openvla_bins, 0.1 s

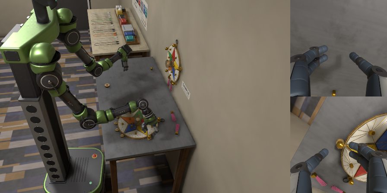R 32 241 1625, -4 76 64, -84 -38 40, 46, tips 0 -32 146, 12 31 146, -12 31 147. L -192 -265 2212, -5 76 64, -38 -61 70, 49, tips 0 33 145, 12 -33 147, -12 -32 146. Base. Camera 2110, 4 -77 -64

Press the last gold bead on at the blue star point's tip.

129 136 114 128 130 130 93 128 128 128 128 128 128 128 128 128 128 128 128 128 128 128 100 128 128 128 128 128 128 128 128 128 128 128 128
